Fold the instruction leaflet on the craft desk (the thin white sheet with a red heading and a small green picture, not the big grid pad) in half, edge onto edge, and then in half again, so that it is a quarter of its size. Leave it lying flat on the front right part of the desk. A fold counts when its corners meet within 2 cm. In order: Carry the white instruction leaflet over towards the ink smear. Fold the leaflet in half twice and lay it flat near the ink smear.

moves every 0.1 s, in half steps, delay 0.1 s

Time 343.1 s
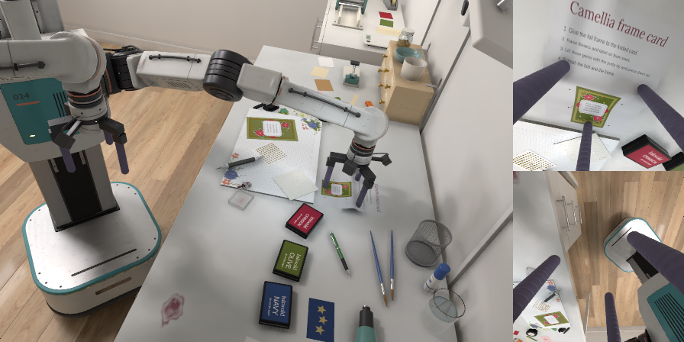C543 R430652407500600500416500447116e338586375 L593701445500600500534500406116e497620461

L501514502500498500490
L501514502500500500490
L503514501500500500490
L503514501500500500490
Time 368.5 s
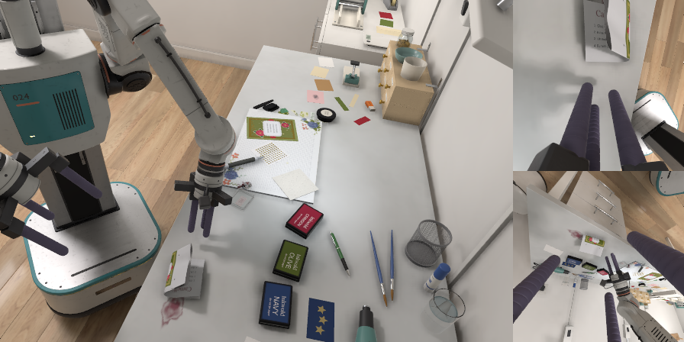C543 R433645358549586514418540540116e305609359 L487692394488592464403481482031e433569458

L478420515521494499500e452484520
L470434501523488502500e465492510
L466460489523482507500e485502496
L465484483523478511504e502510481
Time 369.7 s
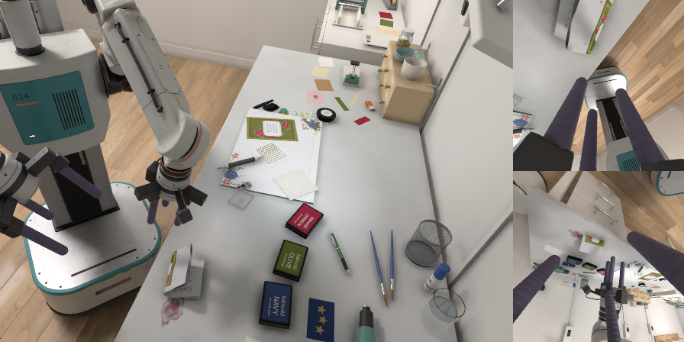C543 R433645358549586514418540540116e305609359 L466674386477597506424486436053e430569457

L466516452509492514500
L474514459502498510500
L484508476
L495502494499500503503
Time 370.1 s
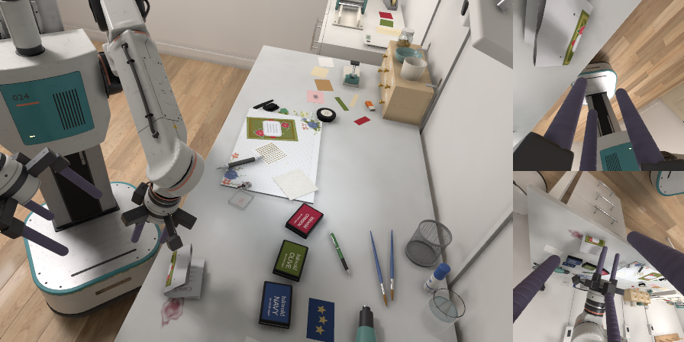C543 R433645358549586514418540540116e305609359 L459677376468594511428484432053e438575450

hold
hold
hold
hold
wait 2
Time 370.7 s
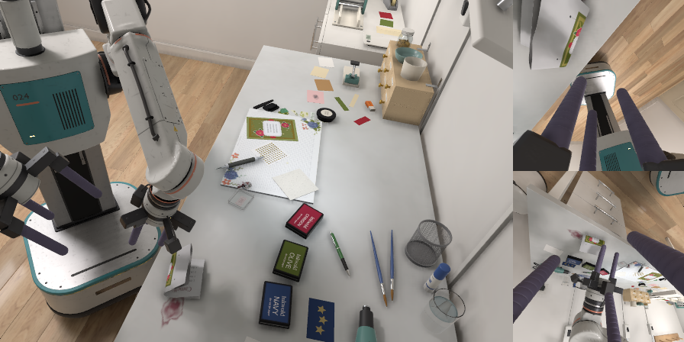C543 R433645358549586514418540540116e305609359 L459677375467594511429483432056e439576449

R504498503 L503498505
hold
R502498504
hold
hold
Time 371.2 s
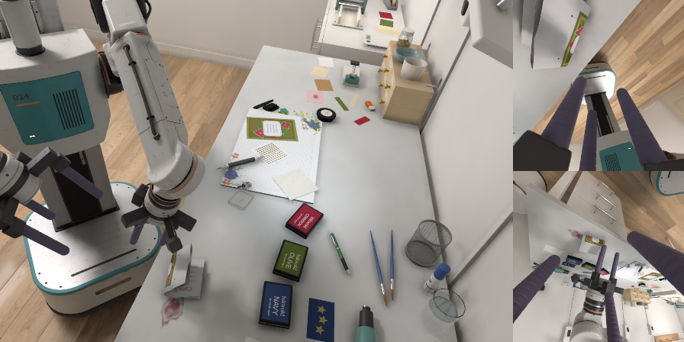C543 R433645358549586514418540540116e306609359 L459677376467594511429483432056e439576449

L498500496501496506500
L498504492502490513500
L497510488503486516500
L495510485503484521500
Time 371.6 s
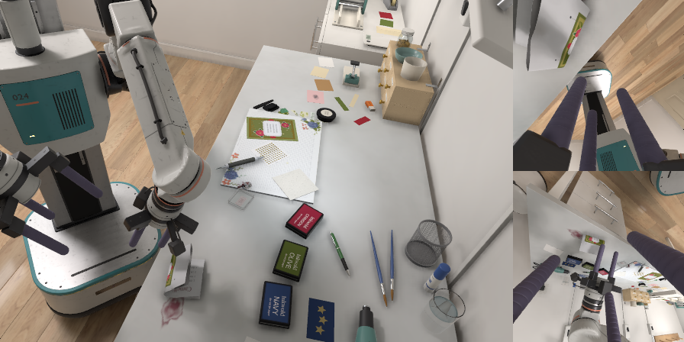C543 R433645358549586514418540540116e306609359 L459678374461592510433480428056e442578449

L495510485503484525500
L494510483503482525500
L494510483503482525500
L494510483503482525500
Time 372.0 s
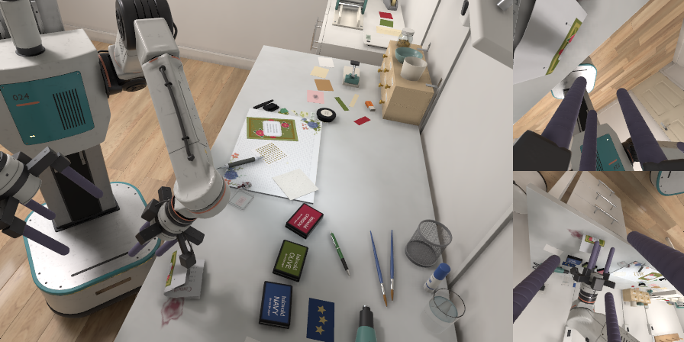C543 R433645358549586514418540540116e306609359 L458681370444583507448471420056e453584446

L499514485502484523500
L503518488502488519500
L510524493502494513500
L517528499500496509500
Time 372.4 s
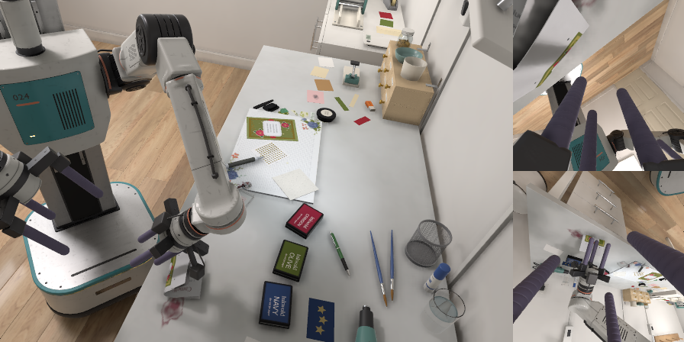C543 R433645358549586514418540540116e306609359 L458685366432573502461466414056e463592445

L519526502
L521522503
L523518502499500498500
L523516502500500496500
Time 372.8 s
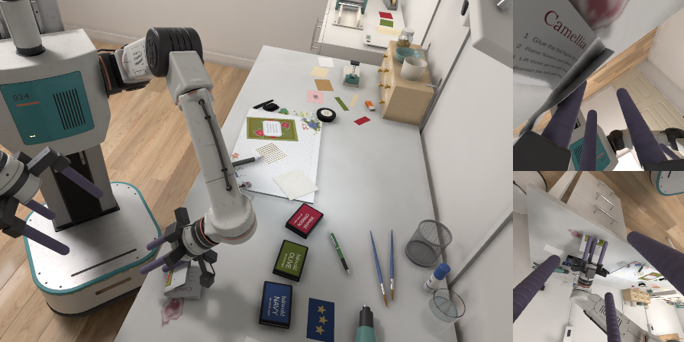C543 R433645358549586514418540540116e306608359 L463690366429571501463465414056e468598443

L525516501500500491500e493514486
L525516501498500487500
L522516500499500483500
L521520503500500480500
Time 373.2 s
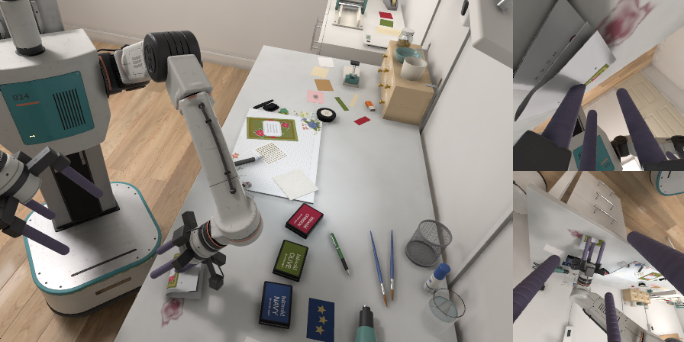C543 R433645358549586514418540540116e306608359 L468694366435576501461467414055e467599442

L521526503501500479500
L520530504500500478500
L515532504500500478500
L511534504501500479500
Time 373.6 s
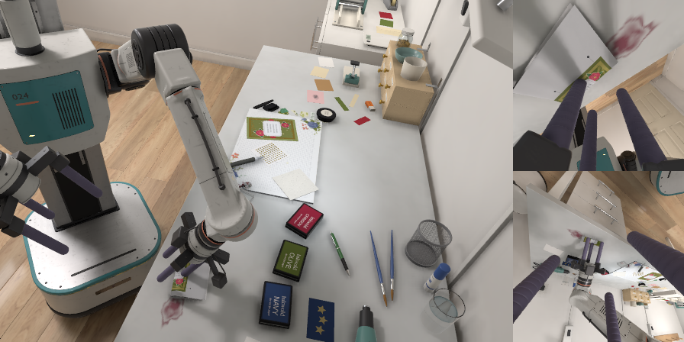C543 R433645359549586514418540540116e306608359 L472696366447585500456473414055e462597440

L507538506501500484500
L507536506502500486500
L505532506502500490500
hold
